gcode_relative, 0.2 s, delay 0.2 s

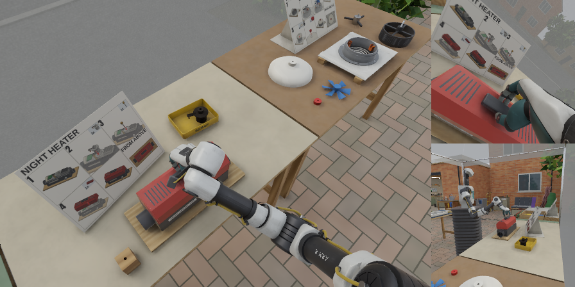R 523 -408 181, 5 -3 -100, 91 -41 6, 22, tips 14 28 124, 23 66 125, 5 65 125, -10 43 56, -22 42 51. Base. Camera 239 -42 931, 25 -54 -80, -92 -40 -1

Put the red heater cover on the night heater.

G91 G1 X4.0 Y-2.2 Z-3.2 A0.7 B1.2 C0.0 S7.0
